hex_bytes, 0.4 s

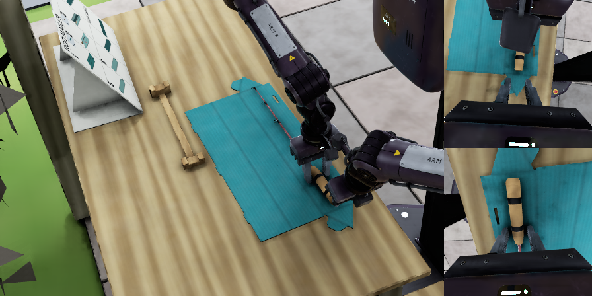R 94 1226 1129, 0 100 -1, -93 0 -37, 38. L 142 1176 1006, -17 90 41, 92 0 38, 28. Base. Camera 1246, -8 70 71, 99 11 0

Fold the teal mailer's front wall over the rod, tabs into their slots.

8959976568297F28009247778079F28128047D4BE4800800800
